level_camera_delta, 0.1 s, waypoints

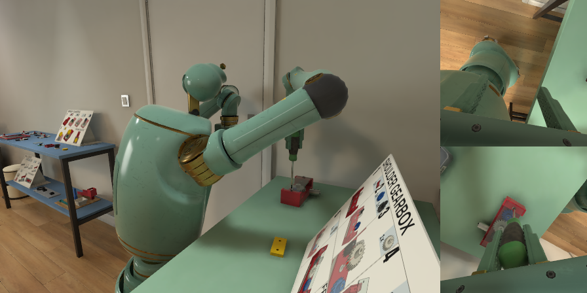R 245 183 803, 0 100 -2, -98 0 -17, 29. L 32 246 941, 0 100 0, 83 0 -56, 75. Base. Camera 399, 0 22 98, 100 2 0

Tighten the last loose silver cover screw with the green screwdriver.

R499505501501610501491 L501500500500499500500 B500500501
